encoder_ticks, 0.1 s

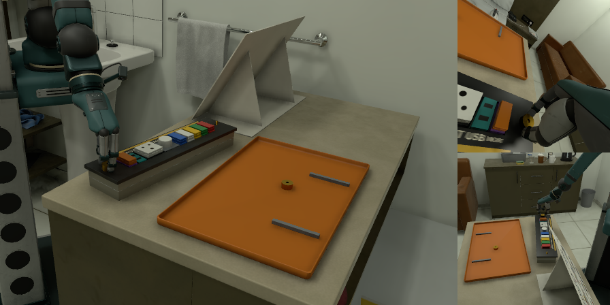R joints 89 18 131 -5 0, 83 -471 65, 0 0 -100, 2 -100 0, 8, tips 11 31 124, 18 63 126, 6 43 70. Torso joints 559. Base. Camera -97 -1274 475, 44 79 -43, 89 -46 6
3061,2249,3534,1986,2046,8,11,31,124,18,63,126,6,43,70,559,0,0,2048

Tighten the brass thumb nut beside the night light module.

3062,2249,3534,1987,2046,0,18,36,122,16,58,124,6,43,70,559,0,0,2048
